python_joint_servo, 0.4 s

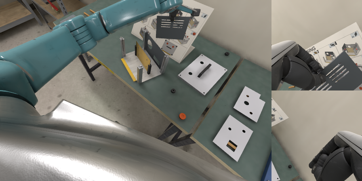R joints 16 43 5 126 39 -65 15, 511 -319 1145, 50 8 -86, 85 15 51, 0, tips 21 44 81, 18 47 124, 6 44 75. L joints 71 18 -61 86 16 -78 66, 649 84 1128, 35 -5 -93, -93 -15 -34, 0, tips 15 -39 124, 21 -52 125, 5 -51 126. Torso joints 399. Base. Head 23 62. Camera 100 25 1437, 44 19 -88, 39 -92 0
right.servo_j([0.286, 0.747, 0.088, 2.205, 0.684, -1.134, 0.256])
right.gripper.move(0.000)
right.move_thumb(0.021, 0.044, 0.081)
right.move_index(0.018, 0.047, 0.124)
right.move_middle(0.006, 0.044, 0.075)
left.servo_j([1.233, 0.312, -1.066, 1.507, 0.280, -1.367, 1.152])
left.gripper.move(0.000)
left.move_thumb(0.015, -0.039, 0.124)
left.move_index(0.021, -0.052, 0.125)
left.move_middle(0.005, -0.051, 0.126)
torso.move(0.399)
base.move(0.000, 0.000, 0.000)
head.move(0.401, 1.076)

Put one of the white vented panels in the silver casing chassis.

right.servo_j([0.285, 0.747, 0.088, 2.206, 0.684, -1.134, 0.257])
right.move_index(0.017, 0.048, 0.124)
right.move_middle(0.006, 0.044, 0.074)
left.servo_j([1.260, 0.363, -1.035, 1.463, 0.276, -1.577, 1.250])
left.move_thumb(0.016, -0.052, 0.119)
left.move_index(0.020, -0.043, 0.122)
left.move_middle(0.005, -0.045, 0.123)
